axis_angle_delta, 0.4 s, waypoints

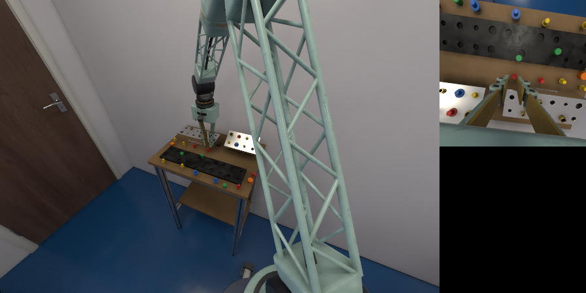R 773 -24 956, 3 -4 -100, 71 71 -1, 24. Base. Head -21 39. Camera 60 179 1523, 72 -28 -63, -36 -93 0

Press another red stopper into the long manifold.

position: 0.1 0.3 -1.4; rotation: 0.87 0.49 0.01 2.2
base: 0.0 0.0 0.0
head: 0.1 0.0
